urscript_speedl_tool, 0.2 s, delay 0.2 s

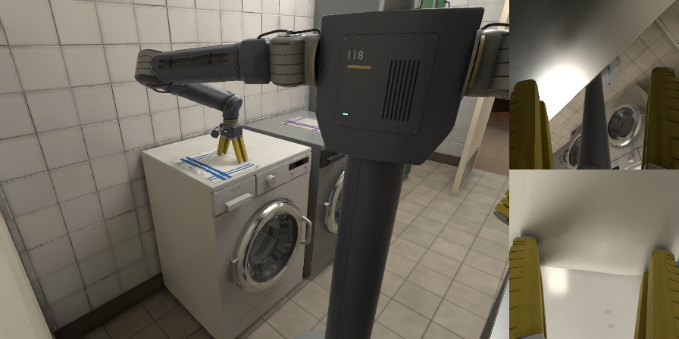R -103 467 1203, 0 100 0, -69 0 72, 110. L 287 148 204, 0 100 0, -100 0 -5, 110. Camera 1319, 0 40 92, 100 1 0

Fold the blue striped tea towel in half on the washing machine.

speedl(in_tool([-0.002, -0.010, 0.002, 0.00, 0.00, 0.19]), a=5) # right
rq_move(0) # right
speedl(in_tool([0.000, 0.000, 0.000, 0.00, 0.00, 0.00]), a=5) # left
rq_move(0) # left
